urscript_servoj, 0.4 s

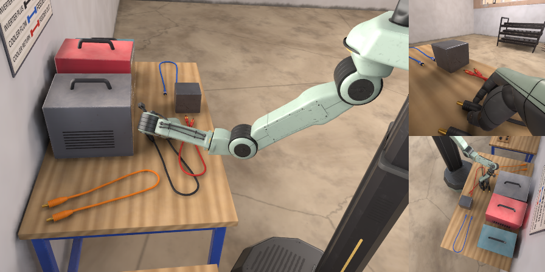R joints -21 39 59 -48 -107 143, 723 41 819, 47 -29 -84, -52 -85 0, 10, tips 20 34 149, 21 73 151, 8 52 90, -14 48 80. Torso joints 573. Base. Camera 41 995 1725, 36 -70 -61, -85 -51 8
servoj([-0.3590, 0.6724, 1.0262, -0.8462, -1.8650, 2.4890])
rq_move(234)
set_thumb([0.020, 0.034, 0.149])
set_index([0.021, 0.073, 0.151])
set_middle([0.008, 0.052, 0.090])
set_ring([-0.014, 0.048, 0.080])
set_torso([0.573])
set_base([0.000, 0.000, 0.0000])

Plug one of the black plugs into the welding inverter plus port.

servoj([-0.3590, 0.6731, 1.0235, -0.8463, -1.8641, 2.4896])
rq_move(255)
set_thumb([0.023, 0.071, 0.134])
set_index([0.028, 0.036, 0.132])
set_middle([0.008, 0.051, 0.086])
set_ring([-0.014, 0.048, 0.076])
set_base([0.000, 0.000, -0.0001])
